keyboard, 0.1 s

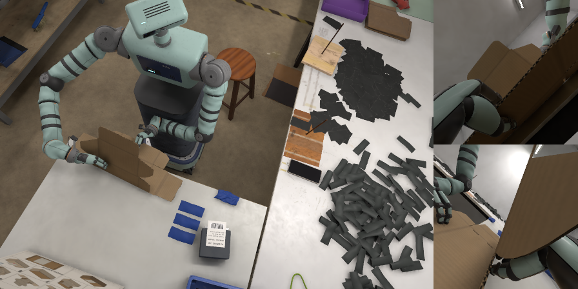R -385 1178 414, 52 85 -9, 81 -52 -28, 9, tips 14 26 106, 18 47 106, 4 48 106. L -270 1237 520, -36 26 -90, 10 97 24, 0, tips 10 -31 104, 16 -41 103, 1 -42 106. Base. Camera 1992, 9 91 41, 100 -10 0

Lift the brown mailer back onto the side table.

R> a6 s3 i1 e2 l4 x4
